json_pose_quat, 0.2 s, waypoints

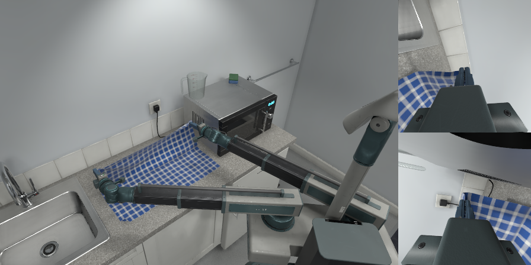R 628 648 1103, 71 66 -22, -6 -26 -96, 2. L 172 1075 1102, 69 68 -22, 24 8 97, 2. Camera -704 448 2107, 78 9 -62, 12 -99 0
{"right": {"position": [0.628, 0.648, 1.103], "rotation": [0.550, -0.739, 0.257, -0.292], "gripper": 0.002}, "left": {"position": [0.172, 1.075, 1.102], "rotation": [0.207, 0.343, 0.703, 0.587], "gripper": 0.002}}

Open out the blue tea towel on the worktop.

{"right": {"position": [0.621, 0.639, 1.079], "rotation": [0.523, -0.763, 0.285, -0.252], "gripper": 0.001}, "left": {"position": [0.164, 1.066, 1.078], "rotation": [0.204, 0.338, 0.741, 0.543], "gripper": 0.005}}
